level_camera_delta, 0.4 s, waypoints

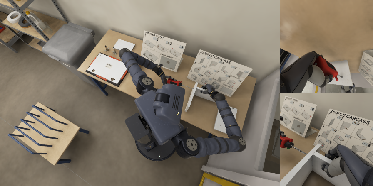R 402 1168 512, -38 91 19, 29 -8 95, 9, tips 17 33 124, 22 58 126, 2 55 125, -12 53 122, -28 53 110. L 181 1184 611, 92 1 -39, 18 -90 40, 35, tips 18 -23 124, 19 -73 125, 4 -72 125, -13 -61 120, -27 -67 109. Base. Camera 1282, -10 91 40, 99 11 0

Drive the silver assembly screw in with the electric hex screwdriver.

R498515499498500501491t505546472i497472486m503488493r501492496l500500500 L510499497502501499485t495455480i501532488m501519493r500496501l500500500 B500500500
